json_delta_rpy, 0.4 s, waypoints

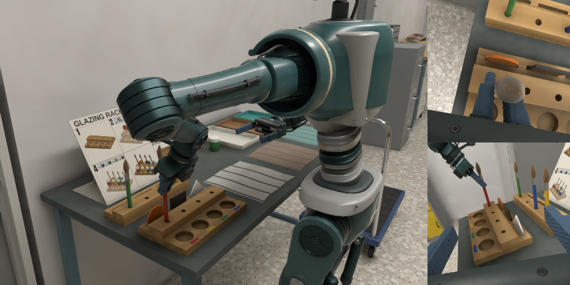R 329 -112 196, 25 96 -9, 97 -25 0, 110. L 359 283 150, 50 0 -87, 1 -100 1, 12. Base. Camera -287 925 614, 56 -75 -35, -80 -60 -1

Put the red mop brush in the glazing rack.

{"left": {"position": {"x": -0.2, "y": 0.8, "z": -11.2}, "rotation": {"roll": 0.0, "pitch": 0.0, "yaw": 0.1}, "grip": 0.00}, "base": {"forward": -0.1, "left": 0.0, "turn_left": 0.0}}
